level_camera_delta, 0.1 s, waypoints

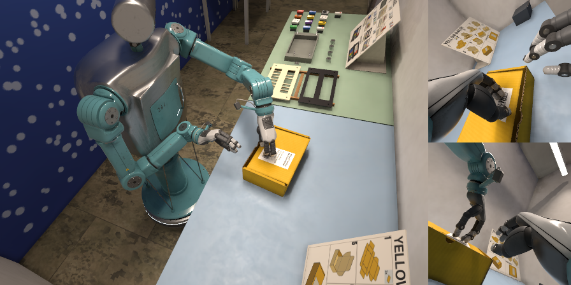R -7 696 568, 76 42 -49, 26 -89 -36, 23, tips 15 39 124, 21 82 128, 5 72 126. L 107 716 577, -2 100 2, -25 -3 97, 29, tips 15 -25 125, 21 -69 125, 4 -70 125. Base. Camera 1590, -8 75 65, 99 11 0

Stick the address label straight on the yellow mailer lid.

R510504509500500500501t500500500i500500500m500499500 L514489490498486510542t500523500i500476500m500478500 B499500500
